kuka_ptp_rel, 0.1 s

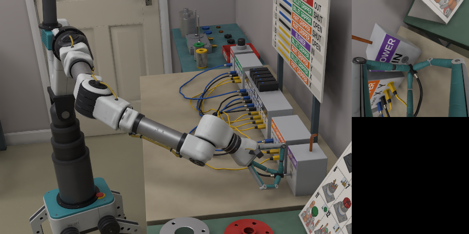R joints 107 100 -121 58 -40 31 -54, 495 -889 35, 72 -24 -65, -62 20 -76, 10, tips 0 -7 164, 11 8 164, -13 6 166. Torso joints 255. Base. Camera -252 -1905 877, 33 83 -45, 91 -40 -6

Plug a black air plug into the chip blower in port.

PTP_REL {A1 0.77, A2 -0.06, A3 -1.10, A4 -0.26, A5 1.81, A6 0.13, A7 -2.02}
GRIP(0.0)
